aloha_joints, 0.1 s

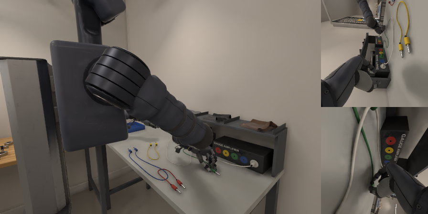R joints 56 -3 -95 59 11 -106 59, 545 -77 12, -10 -78 -62, 99 -13 0, 7, tips 14 31 125, 15 62 126, 6 43 74, -10 40 66, -21 39 59. L joints -1 52 5 76 -54 61 43, 527 447 101, 78 -16 -61, -5 95 -31, 12, tips 15 -28 125, 15 -67 125, 6 -44 74, -10 -41 66, -21 -39 60. Torso joints 782. Base. Camera -24 -542 432, 51 85 -15, 86 -52 -2
[-0.022, 0.916, 0.089, 1.321, -0.937, 1.061, 0.747, 0.13, 0.015, -0.028, 0.125, 0.015, -0.067, 0.125, 0.006, -0.044, 0.074, -0.010, -0.041, 0.066, -0.021, -0.039, 0.060, 0.969, -0.060, -1.664, 1.027, 0.190, -1.856, 1.036, 0.08, 0.014, 0.031, 0.125, 0.015, 0.062, 0.126, 0.006, 0.043, 0.074, -0.010, 0.040, 0.066, -0.021, 0.039, 0.059, 0.782, 0.000, 0.000, 0.000]

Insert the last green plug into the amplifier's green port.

[-0.021, 0.916, 0.088, 1.321, -0.937, 1.061, 0.747, 0.13, 0.015, -0.028, 0.125, 0.015, -0.066, 0.125, 0.006, -0.044, 0.074, -0.010, -0.041, 0.065, -0.021, -0.039, 0.060, 0.969, -0.060, -1.664, 1.026, 0.191, -1.855, 1.036, 0.00, 0.015, 0.036, 0.125, 0.016, 0.055, 0.126, 0.006, 0.044, 0.074, -0.010, 0.040, 0.066, -0.021, 0.039, 0.059, 0.782, 0.000, 0.000, 0.000]
